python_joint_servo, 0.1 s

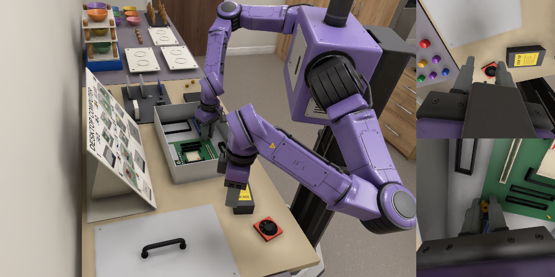R joints 88 13 65 102 -76 -78 154, 379 19 28, 0 0 -100, 65 76 0, 16. L joints 138 130 51 140 -50 -146 71, 280 420 170, 0 0 -100, -7 -100 0, 40. Torso joints 785. Base. Camera 329 928 740, 4 -78 -62, -99 -11 8
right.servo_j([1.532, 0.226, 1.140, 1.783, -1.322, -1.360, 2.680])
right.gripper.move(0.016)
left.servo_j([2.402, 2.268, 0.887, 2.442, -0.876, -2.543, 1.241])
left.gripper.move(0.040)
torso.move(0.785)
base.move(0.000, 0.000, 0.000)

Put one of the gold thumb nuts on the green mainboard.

right.servo_j([1.530, 0.225, 1.139, 1.780, -1.324, -1.359, 2.679])
right.gripper.move(0.030)
left.servo_j([2.402, 2.267, 0.886, 2.442, -0.876, -2.543, 1.241])
